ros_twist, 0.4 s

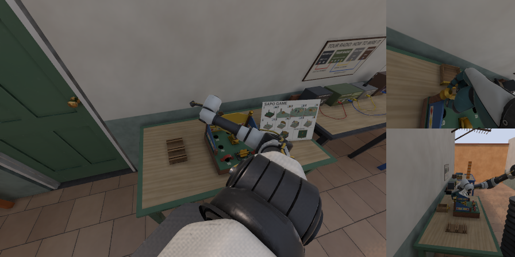R 409 -578 212, 0 0 -100, 54 -84 0, 11, tips 11 28 124, 18 65 126, 6 45 69, -10 42 62, -22 41 56. Base. Head -46 46. Camera 49 -65 772, 48 -50 -72, -72 -70 0

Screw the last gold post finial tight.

twist: {linear: {x: -0.001, y: 0.000, z: 0.000}, angular: {x: 0.00, y: 0.00, z: 0.00}}
gripper: {position: 0.018}
thumb: {thumb_x: -0.004, thumb_y: -0.041, thumb_z: 0.007}
index: {index_x: -0.003, index_y: 0.040, index_z: 0.009}
middle: {middle_x: 0.000, middle_y: 0.000, middle_z: 0.000}
ring: {ring_x: 0.000, ring_y: 0.000, ring_z: 0.000}
little: {little_x: 0.000, little_y: 0.000, little_z: 0.000}
cmd_vel: {linear: {x: 0.000, y: 0.000}, angular: {z: 0.000}}
head: {pan: 0.00, tilt: 0.00}
